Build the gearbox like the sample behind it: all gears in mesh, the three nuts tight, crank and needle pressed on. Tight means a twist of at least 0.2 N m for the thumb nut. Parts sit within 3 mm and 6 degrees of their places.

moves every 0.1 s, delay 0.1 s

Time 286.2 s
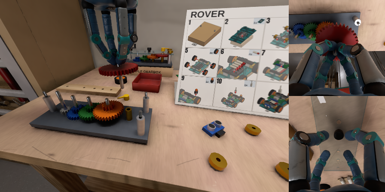C531 R679534319500600500597500524039t500473623i527500623m500526624r473500624e643469257 L489511302499600501583500556002t500507623i509500624m500492624r494500623e418466291 E495531

L508505489t501485490i474499481m504525482r518499487
L505506492t501486491i474499482m504525483r518499488
L503507494t501486491i474499482m504525483r518499488
L501507496t501486491i474499482m504525483r518499488
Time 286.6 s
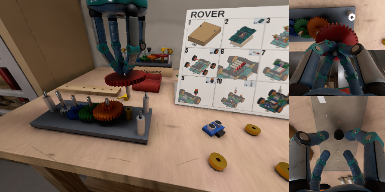C531 R679534319500600500597500524039t500473623i527500623m500526624r473500624e643469257 L492514298499600500583500556001t500506623i509500624m500492624r494500622e421468292 E495531

L500508498t501486491i474499482m504525483r518499488
L499508500t501486491i474499482m504525483r518499488
L499506500t501486491i474499481m504525482r518499488
L499505500t502486491i474499481m504525482r518499488
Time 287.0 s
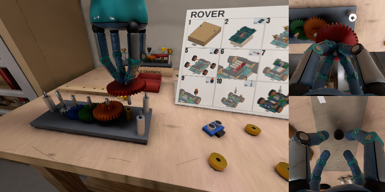C531 R679534319500600500597500524039t500473623i527500623m500526624r473500624e643469257 L492518298499600500583500556002t500507623i509500624m500492624r494500622e421470292 E495531

L500503499t502486491i474499481m504525482r518499488
L500501499t502486491i474499481m504525482r517498488
L500500499t502486491i474499481m504525482r517498488
Lt502486491i474499481m504525482r517498488
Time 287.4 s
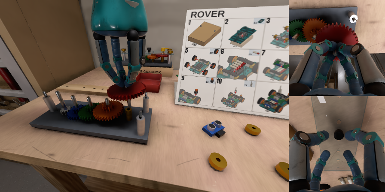C531 R679534319500600500597500524039t500473623i527500623m500526624r473500624e643469257 L492520298499600500583500556002t500507623i509500624m500492624r494500622e420471292 E495531

Lt502486491i474499481m504525482r517498488
Lt502486491i474499481m504525483r517498489
Lt502486491i474499481m504525482r517498489
L500498500501500502500t502486491i474498481m505525482r517498489
L500498500502500505500t502486491i474498481m505525482r517498489
L500498500502500505500t502486491i474498481m505525482r517498489
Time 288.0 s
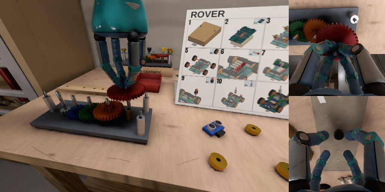C531 R679534319500600500597500524039t500473623i527500623m500526624r473500624e643469257 L492520298497600501583502556002t500507623i509500624m500492624r494500622e421471292 E495531

L500498499t502486491i474498481m505525482r517498489
L500498499501500501500t502486491i474498481m505525482r517498489
Lt502486491i474498481m505525482r517498489
Lt502486491i474498481m505525482r517498489
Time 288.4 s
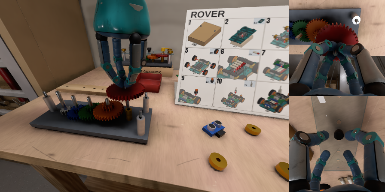C531 R679534319500600500597500524039t500473623i527500623m500526624r473500624e643469257 L492520298493600503583504556002t500507623i509500624m500492624r494500622e423470292 E495531

Lt502486491i474498481m505525482r517498489
Lt502486491i474498481m505525482r516498489
L500499499t502486491i474498481m505525482r516498489
L500499498t502486491i474498481m505525482r516498489
L500499498t502486491i474498481m505525482r516498490
L500499498t502486491i473498481m505525482r516498490
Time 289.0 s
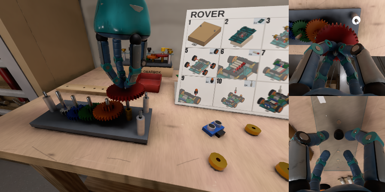C531 R679534319500600500597500524039t500473623i527500623m500526624r473500624e643469257 L492521298493600503583504556002t500507623i509500624m500492624r493500622e423470292 E495531

L501500498t502486491i473498481m505525482r516498490
L501500499t502486491i473498481m505525482r516498490
Lt502486491i474498481m505525482r516498490
L500499500t502486491i474498481m505525482r516498490
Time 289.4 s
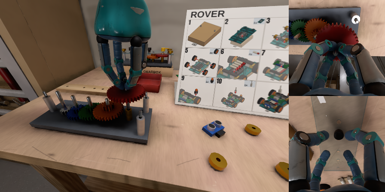C531 R679534319500600500597500524039t500473623i527500623m500526624r473500624e643469257 L492521297493600503583504556002t500507623i509500624m500492624r493500622e423470292 E495531

L500500499t502486491i473498481m505525482r516498490
L500500499t502486491i473498481m505525482r516498490
L500500499t502486491i473498481m505525482r516498490
Lt502486491i473498480m505525482r516498490
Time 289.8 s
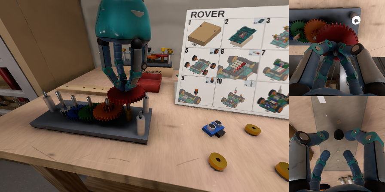C531 R679534319500600500597500524039t500473623i527500623m500526624r473500624e643469257 L492522298493600503583504556002t500507623i509500624m500492624r493500622e423471292 E495531

L499499499t502486491i473498480m505525482r516498490
L499500499t502486491i473498480m505525482r516498490
Lt502486491i473498480m505525482r516498490
L499500499t502486491i473498480m505525482r516498490
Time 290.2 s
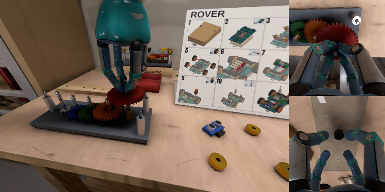C531 R679534319500600500597500524039t500473623i527500623m500526624r473500624e643469257 L492523297493600503583504556002t500507623i509500624m500492624r493500622e423471292 E495531

Lt502486491i473498480m505525482r516498490
L500499499t502486491i473498480m505525482r516498490
Lt502486491i473498480m505525482r516498490
Lt502486491i473498480m506525482r515498490
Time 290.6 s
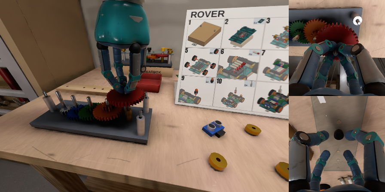C531 R679534319500600500597500524039t500473623i527500623m500526624r473500624e643469257 L492523297493600503583504556002t500507623i509500624m500492624r493500622e423472292 E495531

Lt502486491i473498480m506525482r515498490
Lt502486491i473498480m506525482r515498490
Lt502486491i473498480m506525482r515498490
Lt502487491i473498480m506525482r515498490
Lt502487492i473498480m506525482r515498491
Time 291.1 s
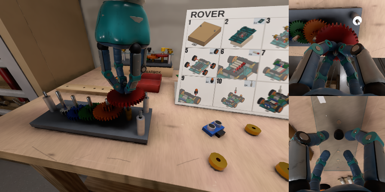C531 R679534319500600500597500524039t500473623i527500623m500526624r473500624e643469257 L492523297493600503583504556002t500507623i509500624m500492624r493500622e423472292 E495531

L501499499t502487492i473498480m506525482r515498491
L501501499t502486492i473498480m506525482r515498491
L500502500t502486492i473498480m506525482r515498491
L500502500t502486492i473498480m506525482r515498491
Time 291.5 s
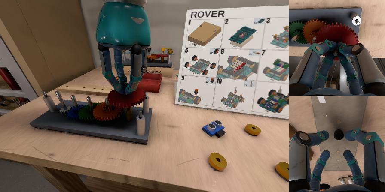C531 R679534319500600500597500524039t500473623i527500623m500526624r473500624e643469257 L492524297493600503583504556002t500507623i509500624m500492624r493500623e423472292 E495531

L501502499t502486491i473498480m506525482r515498490
L501502499t502486491i473498480m506525482r515498490
L500502499t502486492i473498480m506525482r515498491
L500503500t502487492i473498480m506525482r515498491
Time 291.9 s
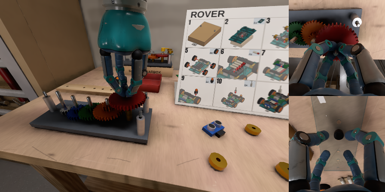C531 R679534319500600500597500524039t500473623i527500623m500526624r473500624e643469257 L492526298493600503583504556002t500507623i509500624m500492624r493500622e423473292 E495531

L500502500t502487492i473498480m506525482r515497491
L500502500t502486491i473498480m506525482r515497491
L500501499t502486491i473498480m506525482r515497491
L500501499t502486492i473498480m506525482r515497491
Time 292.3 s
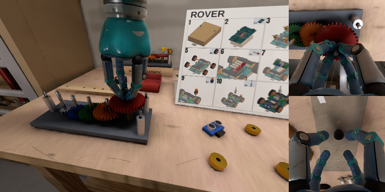C531 R679534319500600500597500524039t500473623i527500623m500526624r473500624e643469257 L492527298493600503583504556002t500507623i509500624m500492624r493500623e423474292 E495531

Lt502487492i473498480m506525482r515497491
Lt502487492i473498480m506525482r515497491
L500498499t502486491i473498480m506525482r515497491
Lt502486491i473498480m506525482r515497491
Lt502486492i473498480m506525482r515497491
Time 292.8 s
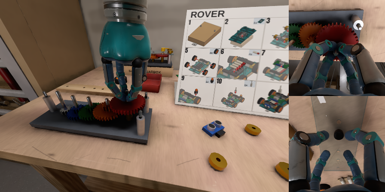C531 R679534319500600500597500524039t500473623i527500623m500526624r473500624e643469257 L492528298493600503583504556002t500507623i509500624m500492624r493500623e423474292 E495531

Lt502487492i473498480m506525482r515497491
Lt502487492i473498480m506525482r515497491
Lt502486492i473498480m506525482r515497491
Lt502486492i473498480m506525482r514497491
L500498498t502486492i473498480m506525482r514497491
Lt502486491i473498480m506525482r514497491
Lt502486491i473498480m506525482r514497491
L500499499t502486491i473498480m506525482r514497491
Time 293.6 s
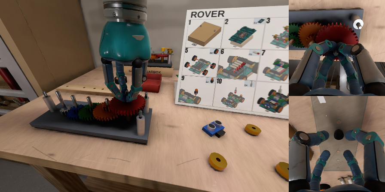C531 R679534319500600500597500524039t500473623i527500623m500526624r473500624e643469257 L492528297493600503583504556002t500507623i509500624m500492624r493500623e423474292 E495531

Lt502487492i473498480m506525483r514497492
L500500499t502487492i473498480m506525483r514497492
L500500499t502487492i473498480m506525483r514497492
L501500499t502487492i473498480m506525482r514497491
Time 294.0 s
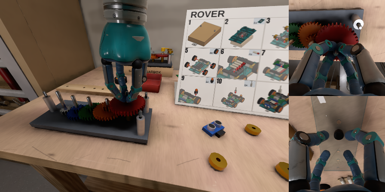C531 R679534319500600500597500524039t500473623i527500623m500526624r473500624e643469257 L492529297493600503583504556002t500507623i509500624m500492624r493500623e423475292 E495531

L501500499t502487492i473498480m506525482r514497491
L501500499t502487492i473498480m506525482r514497491
L500500499t502487492i473498480m507525482r514497492
Lt502487492i473498480m507525482r514497492
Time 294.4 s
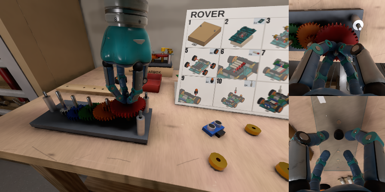C531 R679534319500600500597500524039t500473623i527500623m500526624r473500624e643469257 L492530297493600503583504556002t500507623i509500624m500492624r493500623e424475292 E495531

L500499499t502487492i473498480m507525482r514497492
L500499499t502487492i473498480m507525483r514497492
Lt502487492i473498480m507525483r514497492
Lt502487492i473498480m507525482r514497491
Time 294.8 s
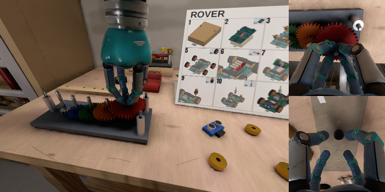C531 R679534319500600500597500524039t500473623i527500623m500526624r473500624e643469257 L492530297493600503583504556002t500507623i509500624m500492624r493500623e424475292 E495531

Lt502487492i473498480m507525482r514497491
Lt502487492i473498480m507525482r514497491
Lt502487492i473498480m507525482r514497492
L500498499t502487492i473497480m507525482r514497492
Lt502487492i473497480m507525482r514497492
L500499499t502487492i473497480m507525483r514497492
L500500499t502487492i473497480m507525483r514497492
L500500499t502487492i473497480m507525483r514497492
L500500499t502487492i473497480m507525482r514497491
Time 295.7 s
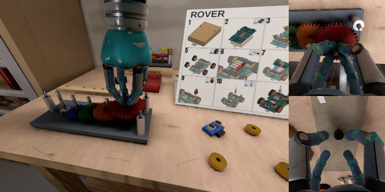C531 R679534319500600500597500524039t500473623i527500623m500526624r473500624e643469257 L492531297493600503583504556002t500507623i509500624m500492624r493500623e424476292 E495531

L500500499t502487492i473497480m507525482r514497491
L500500499t502487492i473497480m507525482r514497491
L500500500t502487492i473497480m507525482r514497492
Lt502487492i473497480m507525482r514497492
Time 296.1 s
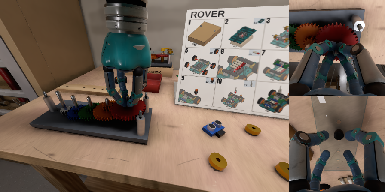C531 R679534319500600500597500524039t500473623i527500623m500526624r473500624e643469257 L492532297493600503583504556002t500507623i509500624m500492624r493500623e424476292 E495531

L500499500t502487492i473497480m507525482r514497492
Lt502487492i473497480m507525483r514497492
Lt502487492i473497480m507525483r514497492
L500498499t502487492i473497480m507525483r514497492
Lt502487492i473497480m507525482r514497491
Lt502487492i473497480m507525482r514497491
Lt502490494i479498486m502520488r511498494
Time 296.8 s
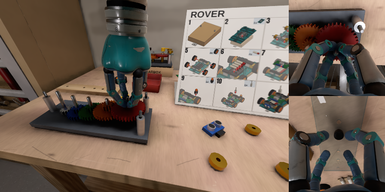C531 R679534319500600500597500524039t500473623i527500623m500526624r473500624e643469257 L492532297493600503583504556003t500507623i509500624m500491624r493500623e424477292 E495531

Lt501497498i492499496m502507496r504499498
Lt500501500i501500500m500499500r499500500
Lt500502500i502500500m500498500r498500500
Lt500503500i503500500m500497500r497500500
Lt500504500i503500500m500496500r496500500
Lt500511500i510500499m500489499r488500500
Lt500514500i513500499m500487499r486500500
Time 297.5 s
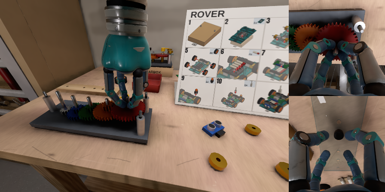C531 R679534319500600500597500524039t500473623i527500623m500526624r473500624e643469257 L492532297493600503583504556011t500512624i513500624m500487624r489500623e424477292 E495531

Li510500499r488500500
Li506500500
hold
hold
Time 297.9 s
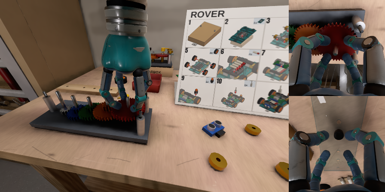C531 R679534319500600500597500524039t500473623i527500623m500526624r473500624e643469257 L492532297493600503583504556036t500525623i524500623m500476623r476500623e424477292 E495531

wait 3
L500497499
L500495500
L500492500
L500489500
L499485499
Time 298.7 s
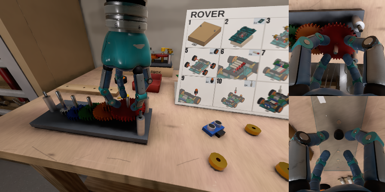C531 R679534319500600500597500524039t500473623i527500623m500526624r473500624e643469257 L492531297493600503583504556036t500525623i524500623m500475623r475500623e423476292 E495531

L497483499500499499500
L493482501500496499500
L488482502499494499500
L482482503499490498500
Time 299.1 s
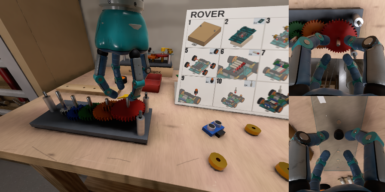C531 R679534319500600500597500524039t500473623i527500623m500526624r473500624e643469257 L491524298494600503581503558036t500525623i524500623m500475623r475500623e422472292 E495531

L475483504500487497500
L471484504500485497500
L471485504499485498500
L472488503499484499500
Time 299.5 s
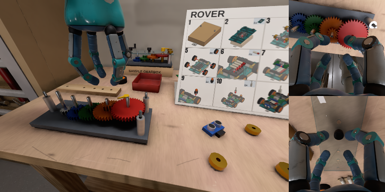C531 R679534319500600500597500524039t500473623i527500623m500526624r473500624e643469257 L481518300498600502570500572036t500525623i524500623m500475623r475500623e410469289 E495531

L473490503499483499500
L473492504500483499500
L473493504500483500500
L474494503500482500500
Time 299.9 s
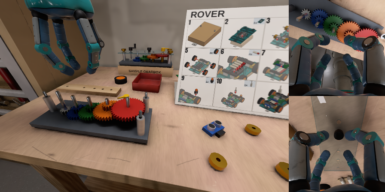C531 R679534319500600500597500524039t500473623i527500623m500526624r473500624e643469257 L469514302500600500550500587036t500525623i524500623m500475623r475500623e399468285 E495531

L475494502500482500500
L475494502500483500500
L475494503500483500500
L475495502500482500500
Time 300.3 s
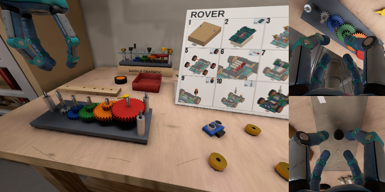C531 R679534319500600500597500524039t500473623i527500623m500526624r473500624e643469257 L458512303500600500525500597036t500525623i524500623m500475623r475500623e389466279 E495531

L475496502500482501500
L476496503500483501500
L476495504500483500500
L475495504500482500500
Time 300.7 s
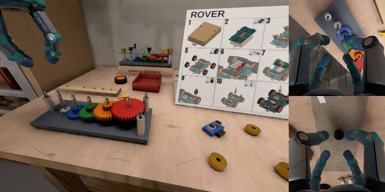C531 R679534319500600500597500524039t500473623i527500623m500526624r473500624e643469257 L447510304499600500498500600036t500525623i524500623m500475623r475500623e382465274 E495531

L475495503500482500500
L475495502500482500500
L475494502500483500500
L476495503500483500500
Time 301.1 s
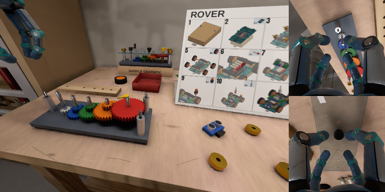C531 R679534319500600500597500524039t500473623i527500623m500526624r473500624e643469257 L436509306500600500471500596036t500525623i524500623m500475623r475500623e375464267 E495531

L477496503500483500500
L480497502500485500500
L483496502500488501500
L489496501500492501500
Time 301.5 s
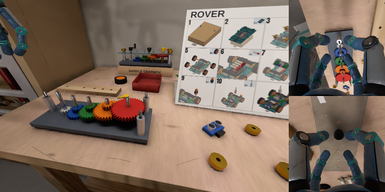C531 R679534319500600500597500524039t500473623i527500623m500526624r473500624e643469257 L426508308500600500448500586036t500525623i524500623m500475623r475500623e370462261 E495531

L494497500500496500500
hold
hold
hold
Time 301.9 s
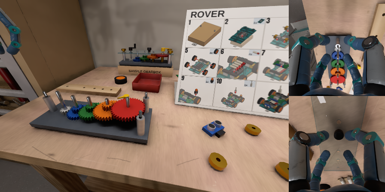C531 R679534319500600500597500524039t500473623i527500623m500526624r473500624e643469257 L422507308500600500442500581036t500525623i524500623m500475623r475500623e369462260 E495531

R501500500
R501501500
R501504500
R501507500
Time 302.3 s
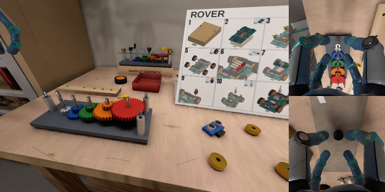C531 R679534319500600500597500524039t500473623i527500623m500526624r473500624e643469257 L423507308500600500442500581036t500525623i524500623m500475623r475500623e369462260 E495531

R501510500
R502511500
R502510501
R501509501
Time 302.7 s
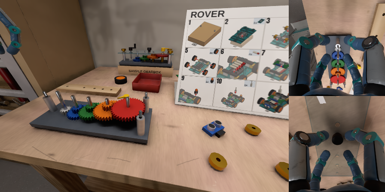C531 R680540319500600500597500524039t500473623i527500623m500526624r473500624e642472259 L423507308500600500442500581036t500525623i524500623m500475623r475500623e369462260 E495531

R501509499
R501508498
R501507499
R500506500
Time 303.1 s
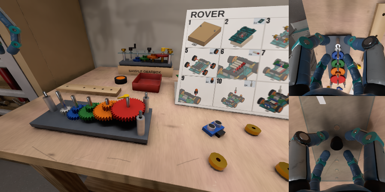C531 R680544319500600500597500524039t500473623i527500623m500526624r473500624e642475260 L423507308500600500442500581036t500525623i524500623m500475623r475500623e369462260 E495531

R499505500
R500504500
R500502499
R500501499m500501500
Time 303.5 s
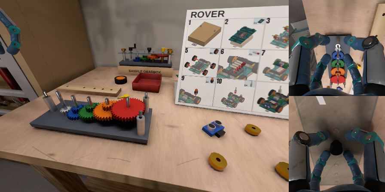C531 R680546320500600500597500524039t500473623i527500623m500526623r473500623e641476261 L423507308500600500442500581036t500525623i524500623m500475623r475500623e369462260 E495531

hold
hold
Rm500501500
R499501500
hold
R498501500
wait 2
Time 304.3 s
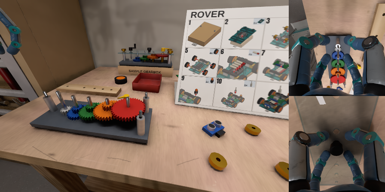C531 R680546320501600500597500524040t500474623i527500623m500527623r473500623e641476261 L423507308500600500442500581036t500525623i524500623m500475623r475500623e369462260 E495531

Rt500499500
hold
Rt500504500i496500500m500496500r504500500
Rm500495500r505500500
Rt500505500i496500500
Rt500505500i496500500m500495500r505500500
Rt500505500i496500500m500495500r505500500
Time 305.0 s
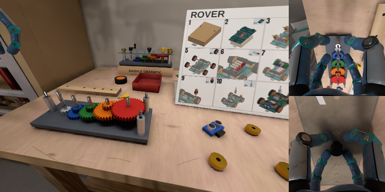C531 R680547320501600500597500524032t500477623i523500623m500523623r477500623e641476261 L423507308500600500442500581036t500525623i524500623m500475623r475500623e369462260 E495531

Rt500505500i496500500m500495500r505500500
Rt500505500i496500500m500495500r505500500
Rt500505500i496500500m500495500r505500500
Rt500505500i496500500m500495500r503500500
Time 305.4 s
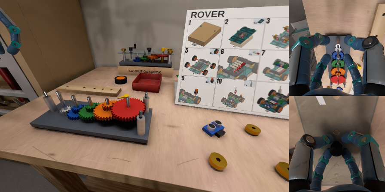C531 R680546320500600500597500524021t500483623i519500623m500518623r482500623e641476261 L423507308500600500442500581036t500525623i524500623m500475623r475500623e369462260 E495531

Rt500499500i495500500m500500499r499500500
R500501500t500499499i495500500m500500499
Ri495500500
Rt500505498i495500497m500493497r507500497
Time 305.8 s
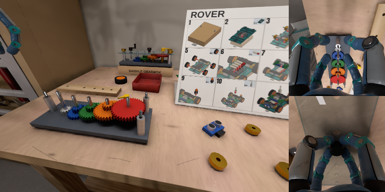C531 R680546320500600500597500524019t500485623i514500623m500517623r482500623e641476261 L423507308500600500442500581036t500525623i524500623m500475623r475500623e369462260 E495531

R500500499t500517491i478500486m500476487r525500486
Rt500526482i467500471m500464472r537500472
R500497500t500528479i464500466m500462467r539500467
R500494500i465500467r538500468
